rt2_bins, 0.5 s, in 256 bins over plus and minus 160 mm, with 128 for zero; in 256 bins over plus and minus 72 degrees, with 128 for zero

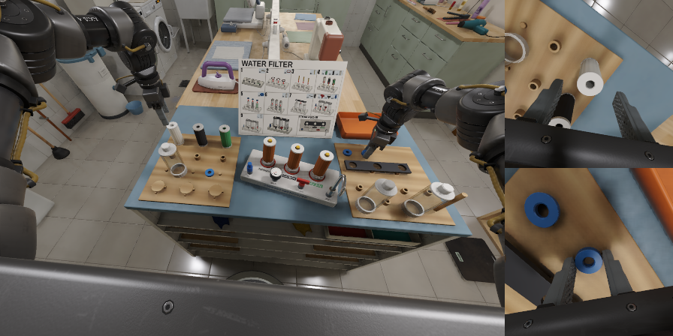R 656 -420 902, 0 0 -100, 91 -42 0, 35. L 654 377 1033, 0 0 -100, 94 35 0, 66. Camera 124 6 1460, 59 5 -80, 9 -100 0

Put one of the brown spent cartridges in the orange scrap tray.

0 128 128 135 128 128 128 147 128 128 128 128 128 128 103
